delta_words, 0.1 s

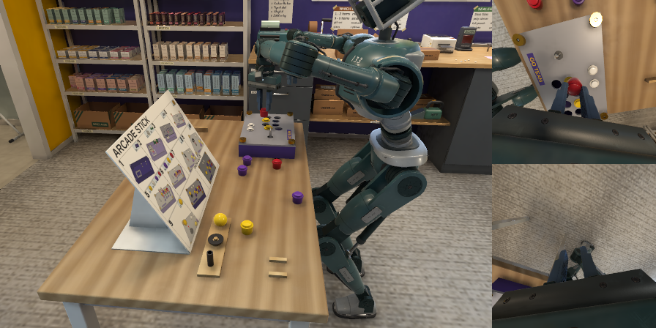R 224 450 1627, 0 100 0, 85 0 53, 25. L 67 423 1188, 0 100 -1, -86 1 51, 24. Base. Camera 572, 0 49 87, 100 0 0

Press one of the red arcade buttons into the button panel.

L right 10 down 2 away 53 tipaway 0 close 23 B500500500
